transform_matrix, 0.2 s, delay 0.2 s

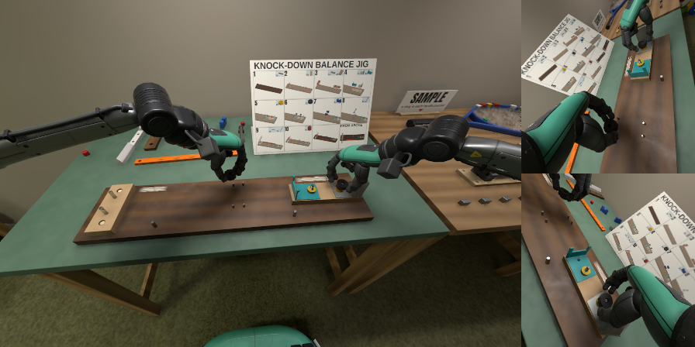R 449 -252 73, 1 0 -100, 85 52 1, 33, tips 15 22 124, 24 71 125, 6 71 126, -10 40 66, -21 39 60. L 472 34 107, 0 1 -100, -64 77 1, 23, tips 16 -27 125, 24 -64 125, 7 -66 126, -10 -41 61, -21 -40 56. Base. Head -5 38. Camera 145 -8 437, 69 -7 -72, -9 -100 1
right matrix: -0.520 0.854 0.007 0.449 0.854 0.520 0.002 -0.252 -0.002 0.007 -1.000 0.073; gripper: 0.033; thumb: 0.015 0.022 0.124; index: 0.024 0.071 0.125; middle: 0.006 0.071 0.126; ring: -0.010 0.040 0.066; little: -0.021 0.039 0.060
left matrix: -0.766 -0.643 -0.004 0.472 -0.643 0.766 0.006 0.034 0.000 0.007 -1.000 0.107; gripper: 0.023; thumb: 0.016 -0.027 0.125; index: 0.024 -0.064 0.125; middle: 0.007 -0.066 0.126; ring: -0.010 -0.041 0.061; little: -0.021 -0.040 0.056
base: 0.000 0.000 0.000
head: -0.088 0.662

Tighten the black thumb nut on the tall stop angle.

right matrix: -0.520 0.854 0.007 0.449 0.854 0.520 0.002 -0.251 -0.002 0.007 -1.000 0.072; gripper: 0.023; thumb: 0.016 0.030 0.123; index: 0.023 0.066 0.124; middle: 0.006 0.065 0.124; little: -0.021 0.039 0.059
left matrix: -0.766 -0.643 -0.004 0.471 -0.643 0.766 0.006 0.034 0.000 0.007 -1.000 0.107; gripper: 0.008; thumb: 0.016 -0.031 0.124; index: 0.024 -0.063 0.125; middle: 0.007 -0.063 0.125; ring: -0.010 -0.042 0.061
